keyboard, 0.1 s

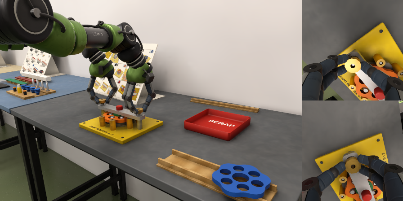R -52 263 797, -8 100 -6, -84 -9 -54, 20, tips 0 -20 145, 12 17 146, -12 18 146. L -199 264 928, -9 100 -2, 99 9 9, 20, tips 0 21 145, 12 -16 146, -12 -16 147. Base. Camera 1202, -1 29 96, 100 4 0

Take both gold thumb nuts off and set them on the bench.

R> r4 q1 x15 L> r4 q1 x15
